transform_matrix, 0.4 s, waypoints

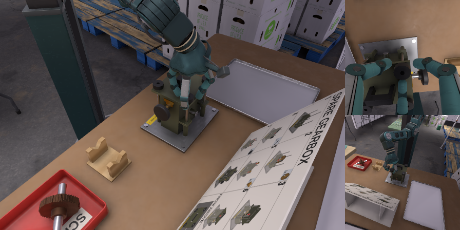R 256 -431 163, 0 0 -100, -99 -11 0, 46, tips 0 -31 152, 27 15 152, -27 16 152. Base. Camera 120 -893 571, 14 69 -70, 98 -19 1
matrix: 0.110 -0.994 0.000 0.256 -0.994 -0.110 -0.002 -0.431 0.002 0.000 -1.000 0.163; gripper: 0.046; thumb: 0.000 -0.031 0.152; index: 0.027 0.015 0.152; middle: -0.027 0.016 0.152
base: 0.000 0.000 0.000

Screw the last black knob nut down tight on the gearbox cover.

matrix: 0.561 -0.828 0.002 0.256 -0.828 -0.561 -0.004 -0.431 0.004 0.001 -1.000 0.163; thumb: 0.000 -0.032 0.153; index: 0.027 0.016 0.152; middle: -0.028 0.016 0.152
